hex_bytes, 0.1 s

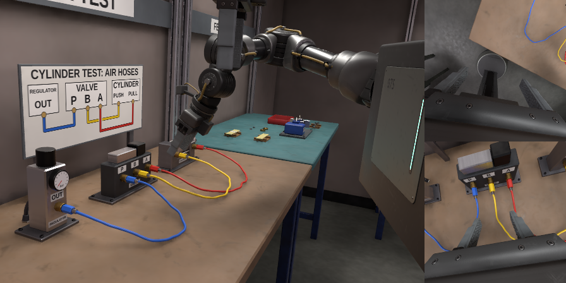R -76 251 974, -44 88 19, 39 0 92, 60. L 26 6 551, 0 100 0, 16 0 99, 110. Camera 403, 1 23 97, 100 -6 0

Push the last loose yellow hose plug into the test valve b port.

7F68037ED800800800736800800800800800800000
